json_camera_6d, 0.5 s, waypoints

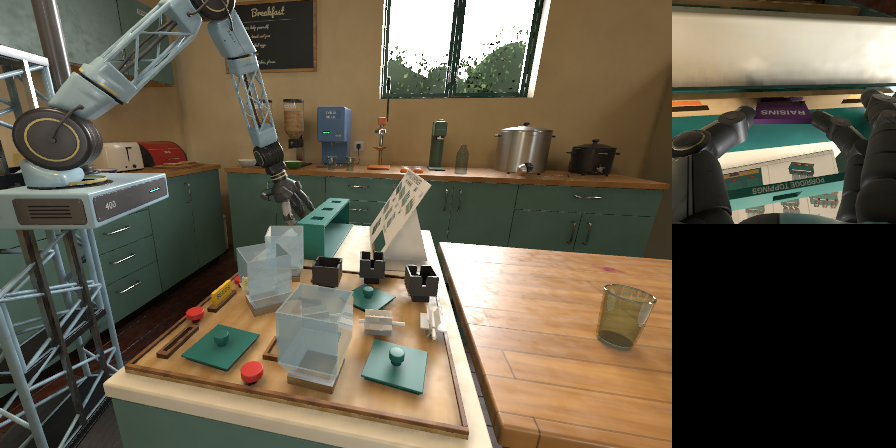R -143 -11 1178, 35 86 37, 18 -45 88, 63, tips 0 -45 176, 30 95 176, 0 41 177, -30 95 176. Base. Camera 394, 1 -96 -28
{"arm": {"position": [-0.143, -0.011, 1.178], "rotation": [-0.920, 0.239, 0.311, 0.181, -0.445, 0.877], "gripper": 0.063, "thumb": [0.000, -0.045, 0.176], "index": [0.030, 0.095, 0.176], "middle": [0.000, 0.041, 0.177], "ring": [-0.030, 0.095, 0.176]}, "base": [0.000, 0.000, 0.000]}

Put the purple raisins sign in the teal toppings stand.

{"arm": {"position": [-0.135, -0.003, 1.182], "rotation": [-0.922, 0.230, 0.311, 0.210, -0.377, 0.902], "gripper": 0.049, "thumb": [0.000, -0.017, 0.169], "index": [0.030, 0.095, 0.176], "middle": [0.000, -0.001, 0.164], "ring": [-0.030, 0.095, 0.176]}, "base": [0.000, 0.000, 0.000]}
